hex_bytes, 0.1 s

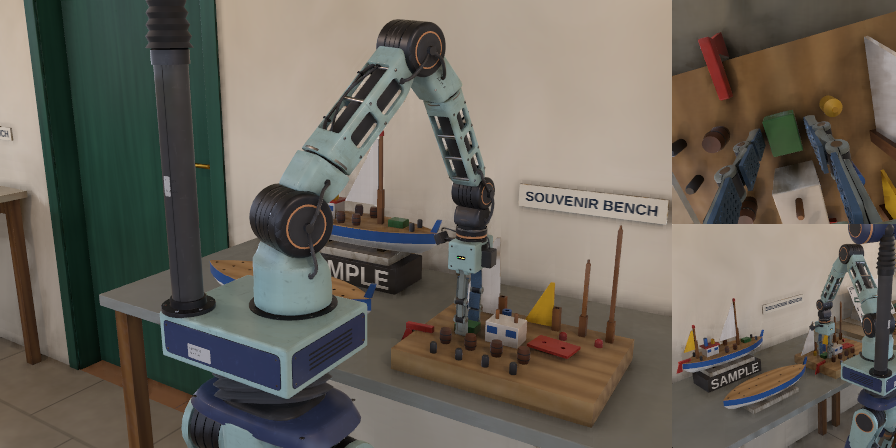R 274 584 1354, 0 100 -1, 57 0 82, 52. Base. Camera 609, 0 26 97, 100 1 0

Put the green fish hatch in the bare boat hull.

80A7FF7F9800800800D11800800800
